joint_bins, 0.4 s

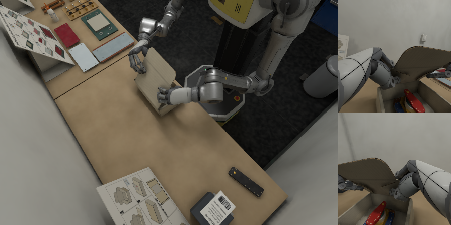R joints 5 23 -28 127 17 -38 54, 566 -65 957, 31 78 -54, 90 -5 44, 4, tips 16 34 133, 26 53 135, 7 56 134, -11 59 130. L joints 5 13 -13 127 40 -51 27, 576 78 957, 23 -80 -56, -90 4 -44, 2, tips 16 -32 133, 26 -49 134, 6 -52 134, -11 -58 129. Torso joints 740. Base. Camera 775 445 1654, -21 -34 -91, -78 62 -5

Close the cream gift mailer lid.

119 154 139 137 149 139 129 21 128 122 129 129 132 128 128 132 129 128 130 128 128 128 128 128 128 128 128 0 128 128 128 128 129 127 128 129 127 128 128 128 128 128 128 128
